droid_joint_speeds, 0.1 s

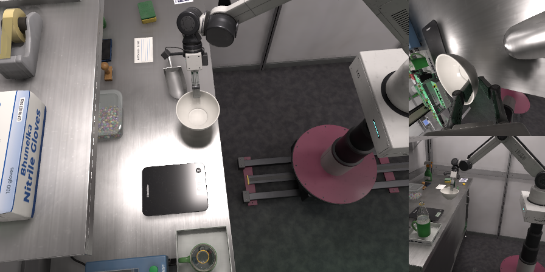R joints 17 52 132 34 100 -14, 755 -84 998, 0 58 -82, 0 -82 -58, 10. Torso joints 430. Base. Camera 768 484 1964, -2 -39 -92, -100 9 -1

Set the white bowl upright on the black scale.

[0.00, 0.00, 0.00, 0.00, 0.00, 0.00, 1.00, 0.000, 0.000, 0.000, 0.00]
